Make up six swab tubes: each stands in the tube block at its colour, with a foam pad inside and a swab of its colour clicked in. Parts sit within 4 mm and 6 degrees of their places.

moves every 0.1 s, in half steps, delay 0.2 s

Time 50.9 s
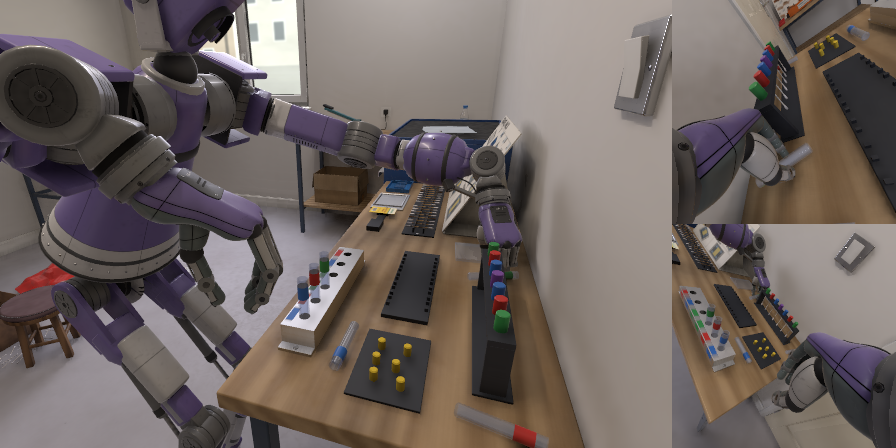C522 R473554336500600500598500521019t515530625i521564625m504564625r488564622e378508310 L575596419503600500499500600004t515468625i516439627m507457574r490460566e512541475

L497476507t501485494i502515494m500500497r500500497e505486521
L481468528t502483494m500500497
L460472555500498503500t502483495i502515495m500500497r500500497
L445480575t502484495m500500497r500500497
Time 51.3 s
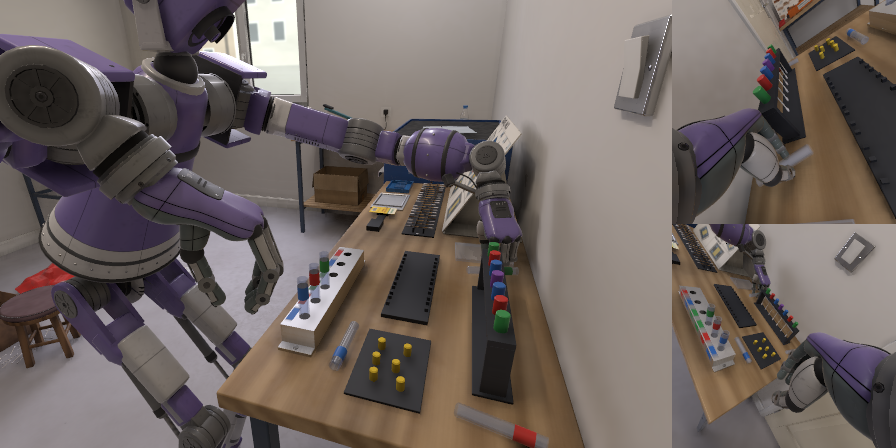C522 R473554336500600500598500521019t515530625i521564625m504564625r488564622e378508310 L574592421503600500499500600003t515468624i516442626m507457571r490460563e512539481

L438488583m500500497
L435496585500500503500m500500497r500500497
L438500583
L447506574m500500497r500499497
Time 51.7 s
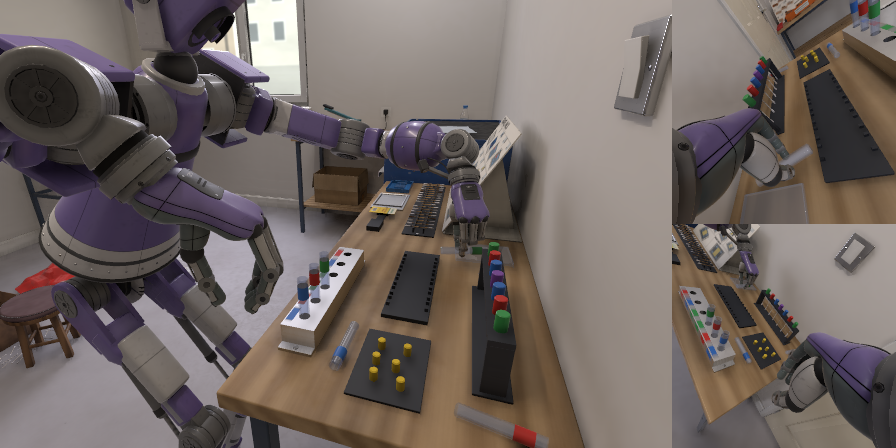C522 R473554336500600500598500521019t515530625i521564625m504564625r488564622e378508310 L561589438502600500497500600003t515467624i516441626m507456568r490460560e504542506

L457510557500498503500e462492561
L474518533m500500497r500499498e480492534
L492522510500500503500
L500516503
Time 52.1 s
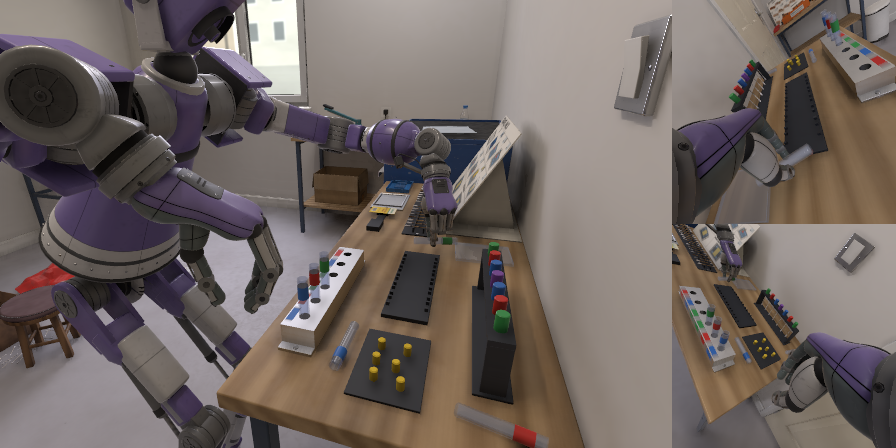C522 R473554336500600500598500521019t515530625i521564625m504564625r488564622e378508310 L552591450501600500496500600003t515467624i516441626m507456565r490459557e496540519

L500506500m500499499r500499499
hold
hold
L500506500
L500512500
